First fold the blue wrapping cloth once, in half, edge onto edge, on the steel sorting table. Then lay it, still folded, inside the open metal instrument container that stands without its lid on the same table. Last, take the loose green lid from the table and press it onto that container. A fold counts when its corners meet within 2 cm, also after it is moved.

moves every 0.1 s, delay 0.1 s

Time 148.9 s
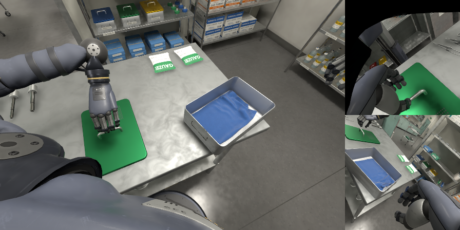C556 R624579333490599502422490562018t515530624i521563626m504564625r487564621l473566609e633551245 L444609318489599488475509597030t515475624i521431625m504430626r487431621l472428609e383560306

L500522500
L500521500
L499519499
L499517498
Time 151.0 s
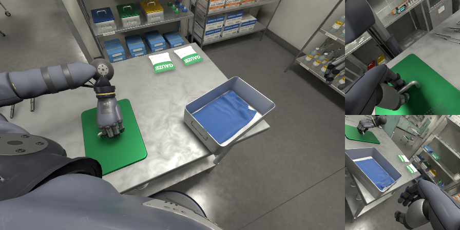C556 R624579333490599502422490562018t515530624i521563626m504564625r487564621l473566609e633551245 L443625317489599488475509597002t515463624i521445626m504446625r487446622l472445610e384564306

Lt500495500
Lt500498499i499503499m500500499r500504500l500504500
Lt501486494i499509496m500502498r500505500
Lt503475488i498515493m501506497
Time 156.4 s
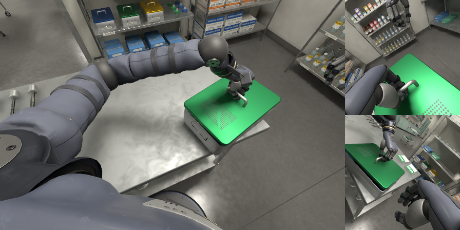C556 R624579333490599502422490562018t515530624i521563626m504564625r487564621l473566609e633551245 L558599337514599491409509459000t515457623i520448625m504453623r487453622l471452609e452576339

L500502499500501500500t501475488
hold
hold
L500500501499499502500
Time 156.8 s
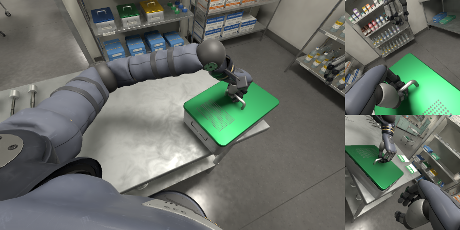C556 R624579333490599502422490562018t515530624i521563626m504564625r487564621l473566609e633551245 L557601337514599490409509460000t514457623i520448625m504453623r487453622l471452609e451578338

L502501502498499503500
L502502502
L501502501
L500502500l501502499
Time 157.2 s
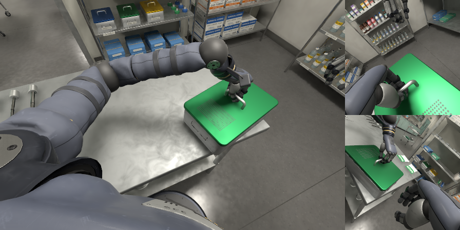C556 R624579333490599502422490562018t515530624i521563626m504564625r487564621l473566609e633551245 L558602337511599489409506459000t514457623i520448625m504453623r487453622l471452609e452577338

hold
hold
Ll500501500
Li499519491
L499502500
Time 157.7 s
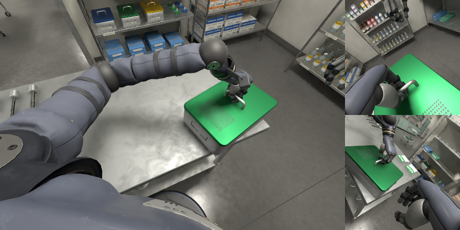C556 R624579333490599502422490562018t515530624i521563626m504564625r487564621l473566609e633551245 L558603337511599489409506459000t514457623i520448625m504453623r487453622l471452609e452578338

L499505500
L499507499i497517493
L499509499t500476488l501502499
L500510499t504473485i497518491l500502499
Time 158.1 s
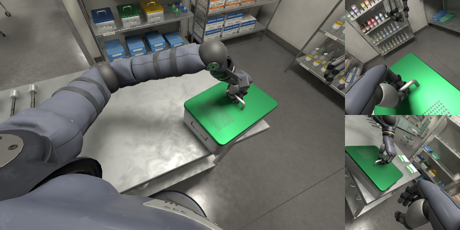C556 R624579333490599502422490562018t515530624i521563626m504564625r487564621l473566609e633551245 L558604338512599489409506459000t515455623i522448626m504453623r487453622l470451609e452578338

L499512500499500501500i499521490r500498501l501502499
L499515500i499520490
L499518499t504474486i497518491
L499520499r500499501l502501500
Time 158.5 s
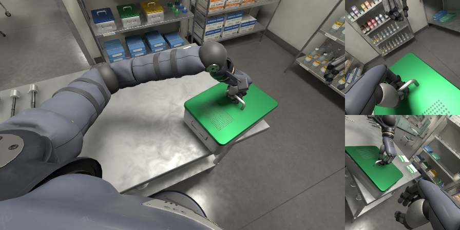C556 R624579333490599503422490562018t515530624i521563626m504564625r487564621l473566609e633552246 L559605338512599490409507459000t515454622i522449626m504453623r488454621l471452609e452579338

L499522499
Li496517492
hold
hold
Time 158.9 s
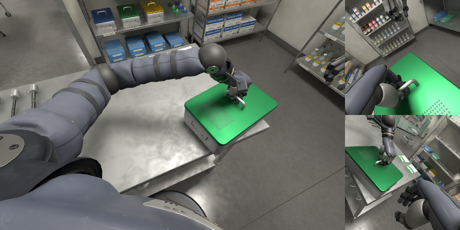C556 R624579333490599503422490562018t515530624i521563626m504564625r487564621l473566609e634552246 L559605339513599491409509459000t515454622i523450625m504453622r488455620l471452609e453579339

L499517499
L499512499
L499508500t504474486
L499504500
hold
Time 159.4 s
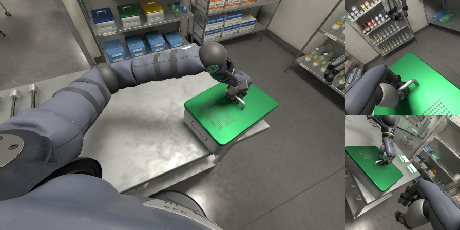C556 R624579333490599502422490562018t515530624i521563626m504564625r487564621l473566609e633551245 L558604338512599490409507459000t515454622i523449625m504453623r488454620l471451609e452579338

hold
L499500500
L499498500
L500497500l502501499
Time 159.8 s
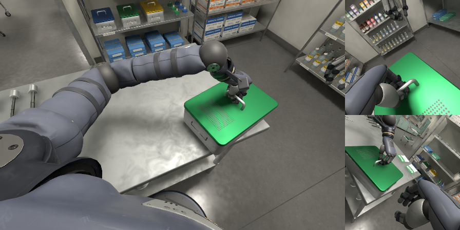C556 R624579333490599502422490562018t515530624i521563626m504564625r487564621l473566609e633551245 L558604338511599489409506459000t515454622i523449626m504453623r488454621l471451609e452578338

hold
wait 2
L500499500
L500501500t502480490i497514494m500504498l501501500
Lt501493497i499505498m500501499
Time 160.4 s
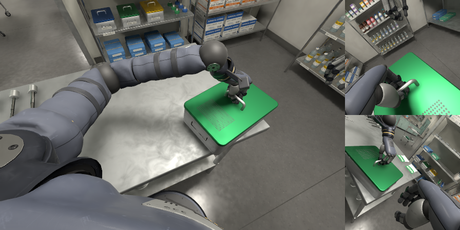C556 R624579333490599502422490562018t515530624i521563626m504564625r487564621l473566609e633551245 L558604338511599489409506459000t515454622i523449626m504453623r488454621l471451609e452578338

Lt500501500i500499500m500499500r500499500l500499500
Lt500502500i500498500m500497500r500497500l500498500
L499501499t500503500i500497500m500496500r500496500l499496500
Lt500504500i500496500m500496500r500496500l500495500
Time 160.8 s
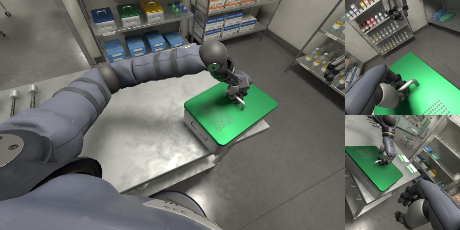C556 R624579333490599502422490562018t515530624i521563626m504564625r487564621l473566609e633551245 L558604338511599489409506459000t516457622i524446626m504451623r488453621l471449609e452579338

Lt499514501i500488500m500486502r499481501l500485500
Lt499522502i499482500m500482502r500469501l501476500
Lt500522502i499482500m500478502r500475501l501479500
Lt500520501i498488500m500482501r501486499
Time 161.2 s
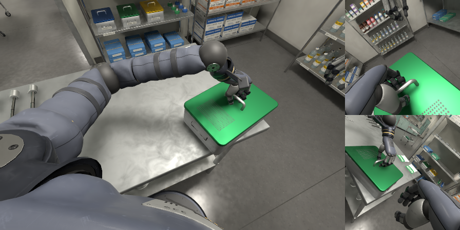C556 R624579333490599502422490562018t515530624i521563626m504564625r487564621l473566609e633551245 L558604338511599489409506459023t515471624i523431626m504434625r488428622l471429610e452579338

Lt500517500m500491500r500497500l501495500
Lt500515500m500498500
Lt500512500r499501500
L499503500t499510500r500501500
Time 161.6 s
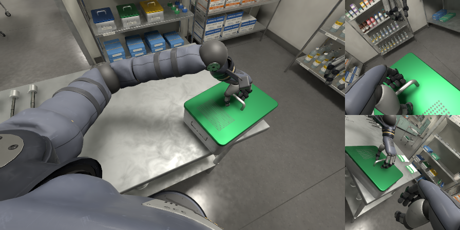C556 R624579333490599502422490562018t515530624i521563626m504564625r487564621l473566609e633551245 L558604338511599489409506459048t515486624i521423626m504422625r488421622l472421610e452578338

Lt499507500r500501500
hold
Lt499504500
Lt499504501
Lt499503501
L499501500t499502501
L499492500
L498480500t499501500
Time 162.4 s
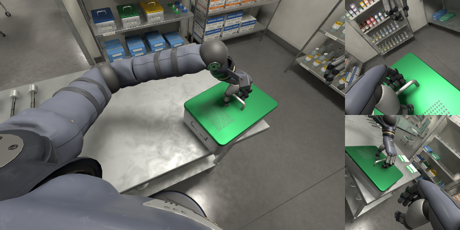C556 R624579333490599502422490562018t515530624i521563626m504564625r487564621l473566609e633551245 L558604338511599489409505459050t515488624i521423626m504422625r488422622l472421610e453578338

L496469498t500496500
L491465495t500495500
L483464488
L476467482
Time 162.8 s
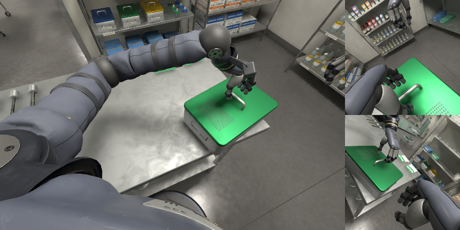C556 R624579333490599502422490562018t515530624i521563626m504564625r487564621l473566609e633551245 L556593337511599489409506459049t515486625i521423626m504422625r488422622l472421610e453573340

L476474483
L481482486
L490491492
hold
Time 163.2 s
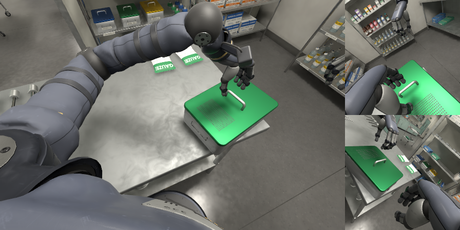C556 R624579333490599502422490562018t515530624i521563626m504564625r487564621l473566609e633551245 L547581330511599489409506459047t515485625i521423626m504422625r488422622l472421610e447568341

hold
hold
hold
hold
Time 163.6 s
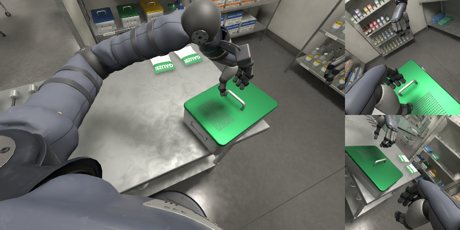C556 R624579333490599502422490562018t515530624i521563626m504564625r487564621l473566609e633551245 L546581329511599489409505459047t515485625i521423626m504422625r488422622l472421610e447568341

hold
hold
hold
hold
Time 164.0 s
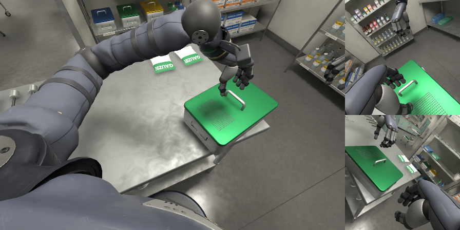C556 R624579333490599502422490562018t515530624i521563626m504564625r487564621l473566609e633551245 L546580330511599489409505459047t515485625i521423626m504422625r488422622l472421610e447568341

hold
hold
hold
hold
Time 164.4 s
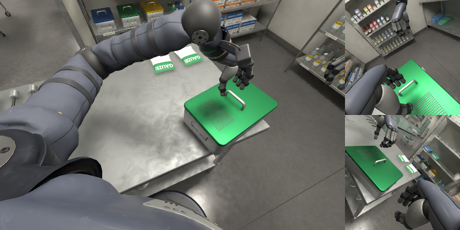C556 R624579333490599502422490562018t515530624i521563626m504564625r487564621l473566609e633551245 L546580330511599489409505459047t515485625i521423626m504422625r488422622l472421610e447568341

done
